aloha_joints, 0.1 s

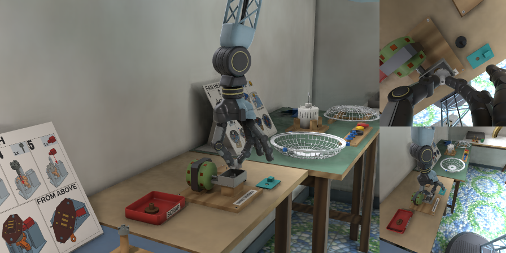R joints 42 70 16 113 -96 17 -171, 511 -233 115, -3 -2 -100, -62 -78 4, 8, tips 0 -18 175, 30 95 176, 0 14 177, -30 95 176. Torso joints 869. Camera -22 808 480, 54 -81 -23, -84 -55 -2
[0.726, 1.226, 0.282, 1.974, -1.679, 0.303, -2.979, 0.05, 0.000, -0.018, 0.175, 0.030, 0.095, 0.176, 0.000, 0.014, 0.177, -0.030, 0.095, 0.176, 0.869]

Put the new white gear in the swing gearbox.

[0.711, 1.235, 0.272, 1.964, -1.688, 0.305, -2.998, 0.00, 0.000, -0.009, 0.172, 0.030, 0.095, 0.176, 0.000, 0.001, 0.172, -0.030, 0.095, 0.176, 0.869]
